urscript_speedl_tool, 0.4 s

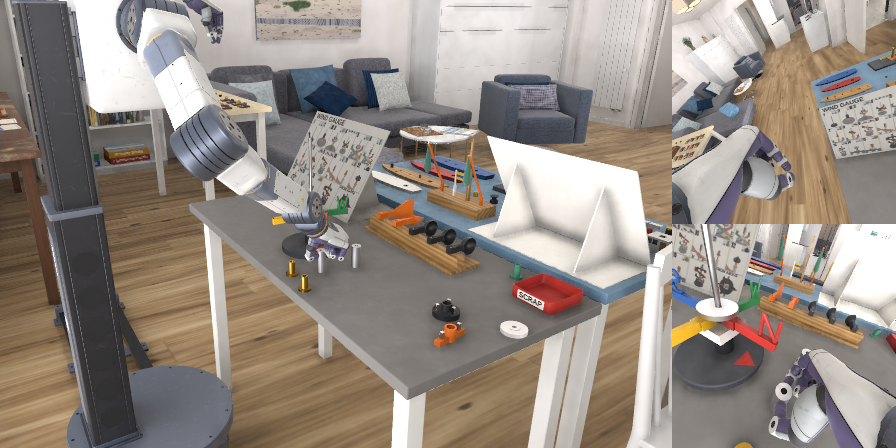R -29 565 1240, -20 93 31, 84 0 54, 10, tips 18 27 107, 18 60 109, 6 43 71, -10 40 63, -21 39 57. L -383 86 1862, 11 99 -9, -61 0 -79, 0, tips 15 -38 125, 16 -56 126, 6 -44 74, -10 -40 66, -22 -39 59. Base. Camera 598, 0 36 93, 100 0 0

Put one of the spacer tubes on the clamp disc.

speedl(in_tool([0.017, -0.004, -0.041, 0.00, 0.00, 0.00]), a=5) # right
rq_move(255) # right
set_thumb([0.000, 0.000, 0.000]) # right
set_index([0.001, -0.005, 0.001]) # right
set_middle([0.000, 0.000, -0.009]) # right
set_ring([0.000, 0.000, -0.007]) # right
set_little([0.000, 0.003, -0.004]) # right
speedl(in_tool([0.000, 0.000, 0.000, 0.00, 0.00, 0.00]), a=5) # left
rq_move(254) # left
set_thumb([0.000, 0.000, 0.000]) # left
set_index([0.000, 0.000, 0.000]) # left
set_middle([0.000, 0.000, 0.000]) # left
set_ring([0.000, 0.000, 0.000]) # left
set_little([0.000, 0.000, 0.000]) # left
set_base([0.000, 0.000, 0.000])
